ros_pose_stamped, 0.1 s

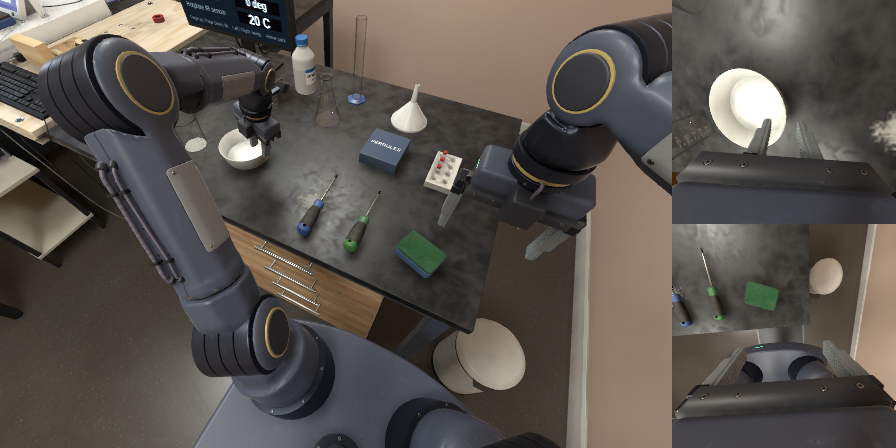R 319 -61 255, 0 0 -100, 0 -100 0, 110. L 469 477 75, 6 22 -97, -25 -94 -23, 36. Camera 35 33 594, 49 25 -83, 45 -89 0
right_pose: {position: {x: 0.3186, y: -0.0608, z: 0.2548}, orientation: {x: 1.000, y: 0.000, z: -0.001, w: 0.001}}
right_gripper: {position: 0.1100}
left_pose: {position: {x: 0.4691, y: 0.4766, z: 0.0749}, orientation: {x: -0.985, y: 0.127, z: -0.016, w: 0.115}}
left_gripper: {position: 0.0355}

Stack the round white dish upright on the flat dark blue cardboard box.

right_pose: {position: {x: 0.3184, y: -0.0611, z: 0.2548}, orientation: {x: 1.000, y: 0.000, z: -0.001, w: 0.000}}
left_pose: {position: {x: 0.4699, y: 0.4794, z: 0.0545}, orientation: {x: -0.985, y: 0.127, z: -0.017, w: 0.115}}
